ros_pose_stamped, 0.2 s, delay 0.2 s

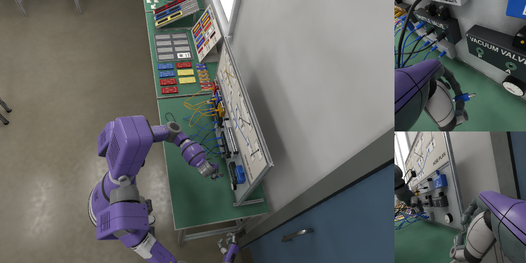R 475 -264 120, -10 86 -50, 80 37 47, 12, tips 18 28 106, 18 66 108, 6 43 74, -10 40 66. L 505 71 117, 14 -32 -94, -44 -87 23, 1, tips 17 -35 106, 20 -56 108, 7 -45 62, -10 -43 56. Base. Camera 167 -446 1576, 17 50 -85, 98 -19 8
right_pose: {position: {x: 0.4749, y: -0.2643, z: 0.1197}, orientation: {x: -0.369, y: -0.784, z: -0.423, w: 0.265}}
right_gripper: {position: 0.0118}
right_thumb: {thumb_x: 0.0176, thumb_y: 0.0280, thumb_z: 0.1061}
right_index: {index_x: 0.0177, index_y: 0.0662, index_z: 0.1078}
right_middle: {middle_x: 0.0065, middle_y: 0.0433, middle_z: 0.0738}
right_ring: {ring_x: -0.0100, ring_y: 0.0399, ring_z: 0.0661}
left_pose: {position: {x: 0.5047, y: 0.0710, z: 0.1175}, orientation: {x: 0.960, y: -0.215, z: 0.106, w: 0.144}}
left_gripper: {position: 0.0005}
left_thumb: {thumb_x: 0.0172, thumb_y: -0.0346, thumb_z: 0.1060}
left_index: {index_x: 0.0201, index_y: -0.0555, index_z: 0.1075}
left_middle: {middle_x: 0.0068, middle_y: -0.0447, middle_z: 0.0624}
left_ring: {ring_x: -0.0099, ring_y: -0.0435, ring_z: 0.0558}
base: {forward: 0.0000, left: 0.0000, turn_left: 0.000}

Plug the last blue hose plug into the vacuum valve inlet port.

right_pose: {position: {x: 0.4750, y: -0.2644, z: 0.1196}, orientation: {x: -0.369, y: -0.784, z: -0.423, w: 0.265}}
right_gripper: {position: 0.0120}
right_thumb: {thumb_x: 0.0176, thumb_y: 0.0279, thumb_z: 0.1061}
right_middle: {middle_x: 0.0065, middle_y: 0.0432, middle_z: 0.0732}
right_ring: {ring_x: -0.0100, ring_y: 0.0398, ring_z: 0.0655}
left_pose: {position: {x: 0.5245, y: 0.0797, z: 0.1343}, orientation: {x: 0.976, y: -0.091, z: 0.118, w: 0.160}}
left_gripper: {position: 0.0000}
left_thumb: {thumb_x: 0.0185, thumb_y: -0.0426, thumb_z: 0.1020}
left_index: {index_x: 0.0206, index_y: -0.0477, index_z: 0.1035}
left_middle: {middle_x: 0.0068, middle_y: -0.0444, middle_z: 0.0625}
left_ring: {ring_x: -0.0099, ring_y: -0.0436, ring_z: 0.0558}
